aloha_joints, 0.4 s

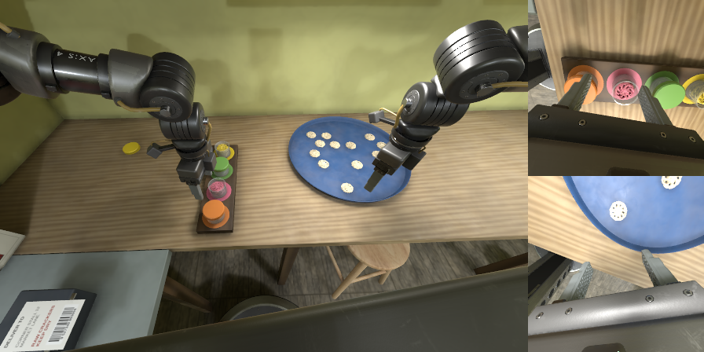R joints 126 55 -121 133 -76 14 -48, 395 -353 137, 0 0 -100, 54 -84 0, 78. L joints 110 12 -111 108 -71 13 79, 478 106 93, 1 5 -100, 96 -26 0, 74. Torso joints 655. Base. Head -9 52. Camera 125 -11 544, 61 -9 -78, -15 -99 0
[1.912, 0.212, -1.943, 1.890, -1.238, 0.220, 1.380, 0.68, 2.192, 0.956, -2.104, 2.321, -1.328, 0.247, -0.843, 0.71, 0.655, 0.000, 0.000, 0.000, -0.151, 0.900]

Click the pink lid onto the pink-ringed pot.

[1.927, 0.166, -2.095, 1.539, -1.196, 0.311, 0.900, 0.68, 2.193, 0.956, -2.104, 2.320, -1.328, 0.249, -0.843, 0.71, 0.654, 0.000, 0.000, 0.000, -0.151, 0.900]
